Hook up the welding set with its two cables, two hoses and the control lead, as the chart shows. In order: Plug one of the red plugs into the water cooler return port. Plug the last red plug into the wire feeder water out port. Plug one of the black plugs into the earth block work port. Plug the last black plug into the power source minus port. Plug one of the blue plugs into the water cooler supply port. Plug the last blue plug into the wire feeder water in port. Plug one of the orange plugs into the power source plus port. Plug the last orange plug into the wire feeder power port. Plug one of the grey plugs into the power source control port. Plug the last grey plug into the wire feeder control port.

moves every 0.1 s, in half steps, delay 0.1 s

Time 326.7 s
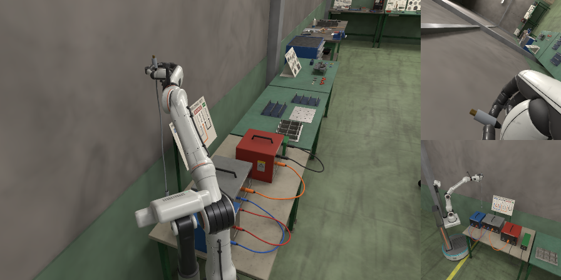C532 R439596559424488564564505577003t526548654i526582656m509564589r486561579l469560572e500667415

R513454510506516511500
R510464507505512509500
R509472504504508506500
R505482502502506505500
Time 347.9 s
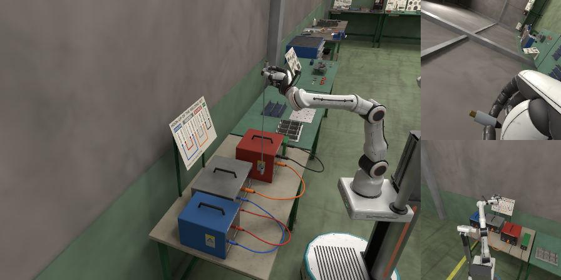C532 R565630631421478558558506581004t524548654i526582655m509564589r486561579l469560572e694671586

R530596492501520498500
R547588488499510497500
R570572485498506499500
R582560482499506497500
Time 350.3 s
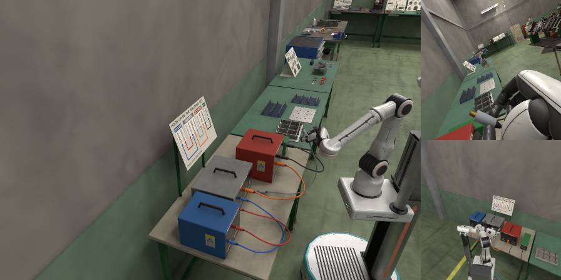C532 R633733634449548572577488563004t524548654i526582655m509564589r486561579l469560572e731667595

R521560531482504477500
R518558528482504477500
R515558526482504477500i494482489
R515558524482504477500
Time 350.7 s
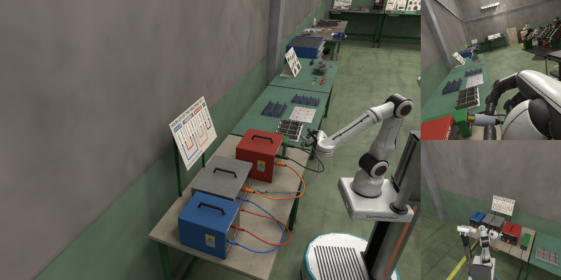C532 R638747641460564566577483562002t523548654i535581655m509564589r486561579l469560572e730667594

R516558523482504477500t506519491i494482489
R514558522482504477500
R513558519482504477500
R512558516483504479500t506520491
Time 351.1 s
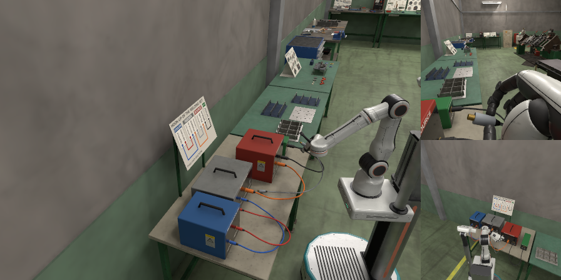C532 R642761646475578558575478562003t524548654i531582656m509564589r486561579l469560572e723667592

R509560515483504479500
R504562515483504479500
R499562513485502480500
R493560510485496485500
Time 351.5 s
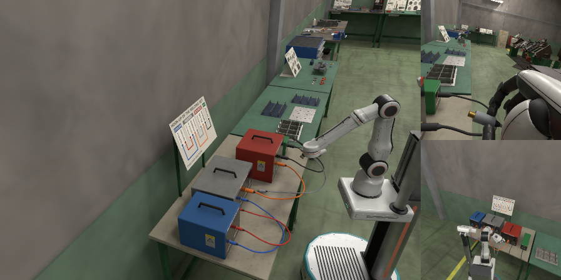C532 R644775648490587548574474562003t525548654i530582656m509564589r486561579l469560572e712667592

R489558506484488493500
R484552502484480502500t506520491
R479546497486476507500
R474544495485476509500
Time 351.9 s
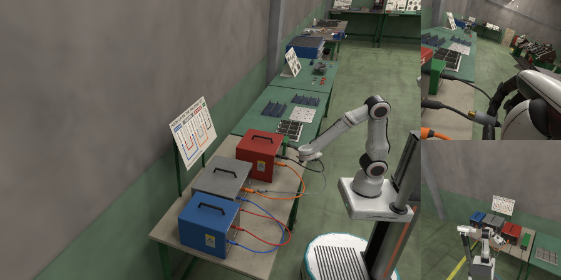C532 R642789649493593537567477571003t526548654i530582656m509564589r486561579l469560572e703668593

R467540492485476509500
R465538491486476507500
R465536491486476507500
R464538493486476507500
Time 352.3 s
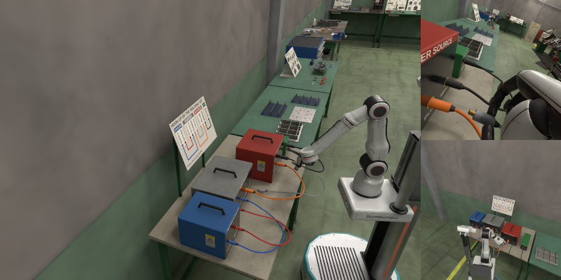C532 R635799647483595525554487583003t527548654i530582656m509564589r486561579l469560572e702668593

R467538492487480505500
R470538493490488502500
R476534496495494498500
R481530498496498494500
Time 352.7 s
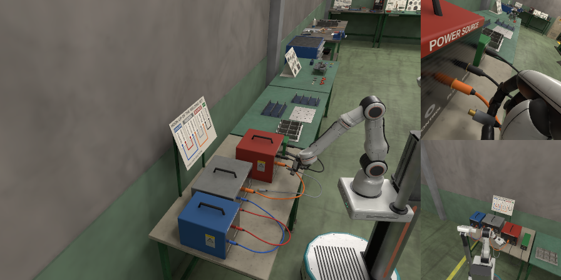C532 R627808645478597514543497590003t527548654i530582656m509564589r486561579l469560572e697670595

R489524500496498494500
R495516502
R499506502498500499500
Rt504516493i498484492
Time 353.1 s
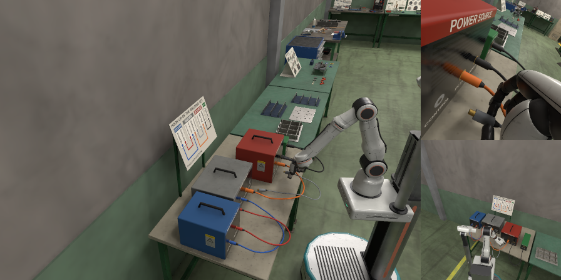C532 R624814645482598511542497591003t527548654i530582656m509564589r486561579l469560572e690672596

Rt503512495i497489494m500501498r499502498l500500499
Rt502508496i499492496m500501499r499501499
Rt500510496
Rt500509497i501493497m500500501l501500501
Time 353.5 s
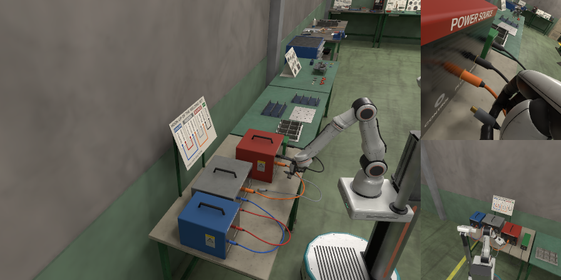C532 R624814645482598511542497591005t529547654i526582656m509565587r485562578l468560571e690672596

Rr500500501
Ri501492496m500499501
hold
R495500502500498500500
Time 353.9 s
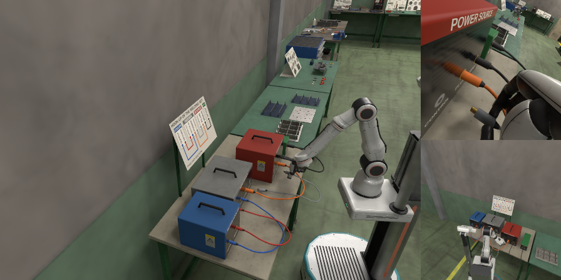C532 R624814645482598511542497591005t528547655i525583656m509564588r485561579l468560572e690672596

R488500503500496500500
R476500509500492500500
R466500513500488500500t500509496
R461500513500488500500
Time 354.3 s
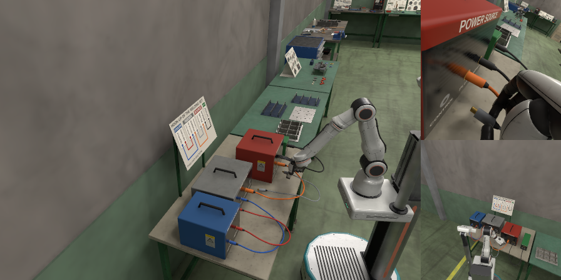C532 R621814646482598510539497592004t528547655i526583656m509564589r485561579l468560572e688673596

R464500512500488500500t500511495i502489494
R474498508500490500500t500513494i502487493
R487498505t501516493i503485492
R497498503500498500500i503484492
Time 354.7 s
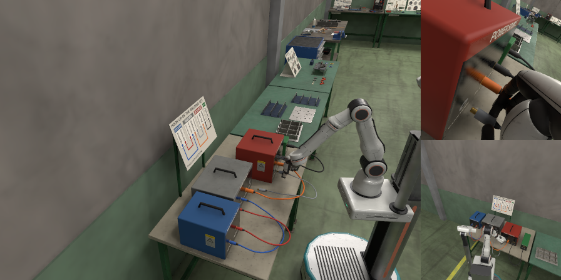C532 R613815648482598508530498595004t527548654i526583656m509564589r485561579l468560572e685674598

Rt501512495i502488494m500501499r500500499l500500499
Rt500508497i501492496
hold
Rm500499501l501500500
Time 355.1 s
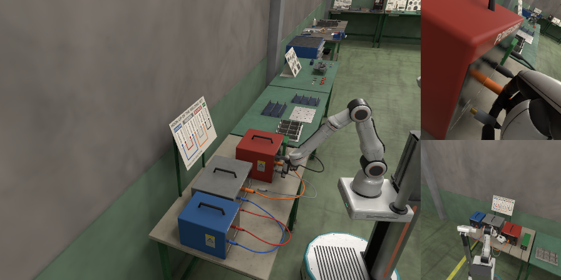C532 R613815649482598508530498595004t527548654i526583656m509565588r486561578l468560571e685674598

R498500499500504500500
R496498500501510498500
R496498500499512497500
R496500500499508497500
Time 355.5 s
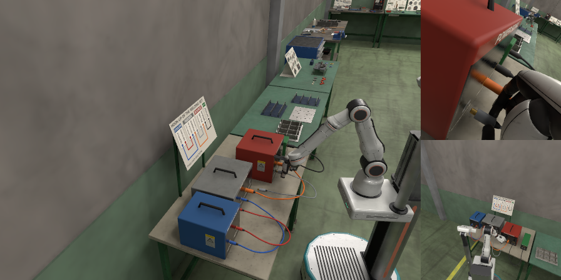C532 R612815649483598509533497594004t526548654i525583656m509564589r486561578l468560571e683675598

R497500501498504499500i502491495r500500501l501499501
R500498500500502500500
Rt500508497
hold
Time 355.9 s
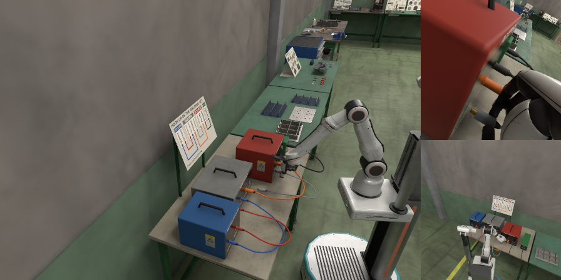C532 R611815649484598509537497593004t526548654i526583656m509564589r486561579l469559572e682676598

hold
R502498501
R503498503498500499500
R499498506
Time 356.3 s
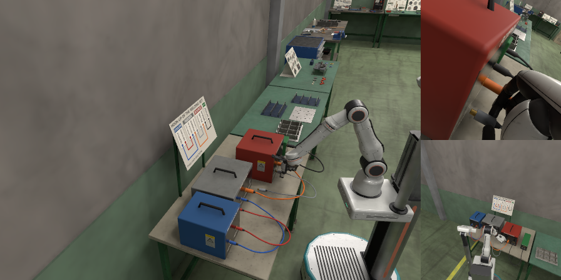C532 R611815649484598509537497593004t525548654i526583656m509564589r486561579l469559572e682676598

R495498506
R494500504
R492500503
R494498504
